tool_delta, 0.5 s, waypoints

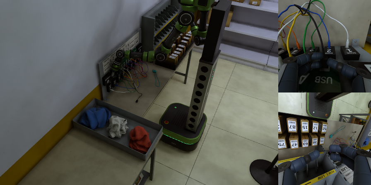R 416 1123 2190, -32 88 -35, -21 -43 -88, 22, tips 0 -20 130, 12 18 131, -12 19 130. L -195 1306 1677, -2 99 17, -63 12 -77, 8, tips 0 13 127, 12 -12 130, -12 -13 131. Base. Camera 1490, 1 67 74, 100 -1 0

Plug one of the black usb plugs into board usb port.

R499499500500500500499t500500500i500500500m500500500 L498500500500500500523t500511503i500489500m500490500 B500500500
